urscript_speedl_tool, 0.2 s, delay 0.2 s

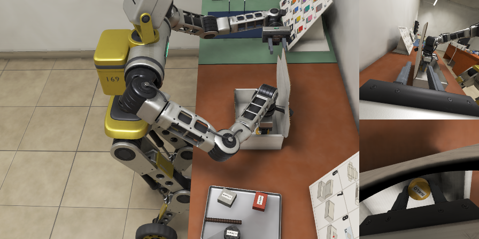R 233 1200 1002, 0 100 0, -7 0 -100, 50. L 318 1020 1275, -7 9 -99, -100 1 7, 40. Base. Camera 1221, -6 74 67, 100 7 0

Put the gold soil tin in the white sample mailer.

speedl(in_tool([-0.001, -0.001, 0.005, 0.00, 0.00, 0.00]), a=5) # right
rq_move(113) # right
speedl(in_tool([0.000, 0.000, 0.000, 0.00, 0.00, 0.00]), a=5) # left
rq_move(161) # left
set_base([0.000, 0.000, 0.00])
